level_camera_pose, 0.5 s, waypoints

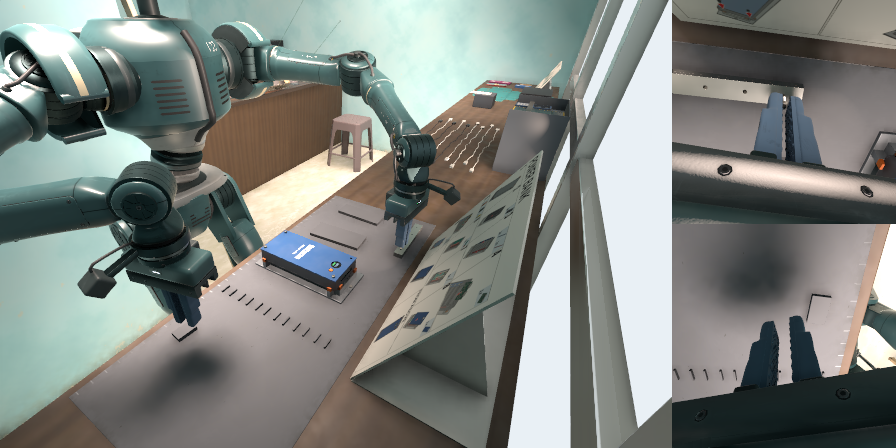R -221 387 336, 0 100 0, -96 0 29, 12. L 155 424 590, 0 100 0, -61 0 -79, 5. Base. Camera 462, 1 54 84, 100 -2 0
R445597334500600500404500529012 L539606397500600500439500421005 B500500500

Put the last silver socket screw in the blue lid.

R455597362500600500404500529012 L530595392500600500488500401000
